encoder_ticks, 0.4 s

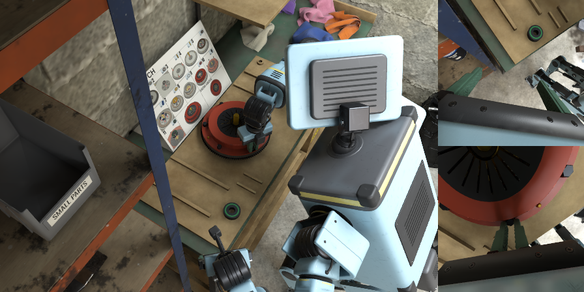R joints 135 17 -91 108 -79 89 -58, 428 -16 72, 0 0 -100, -51 -86 0, 14. L joints 149 115 -79 138 119 -93 -16, 289 398 154, 33 -35 -88, -72 -70 0, 110. Torso joints 303. Base. Camera 89 724 1237, 31 -48 -82, -84 -55 0
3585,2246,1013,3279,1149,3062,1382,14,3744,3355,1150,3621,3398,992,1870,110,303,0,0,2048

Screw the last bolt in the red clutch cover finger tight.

3604,2241,995,3271,1163,3046,1692,0,3749,3353,1151,3620,3400,988,1873,110,301,0,0,2048
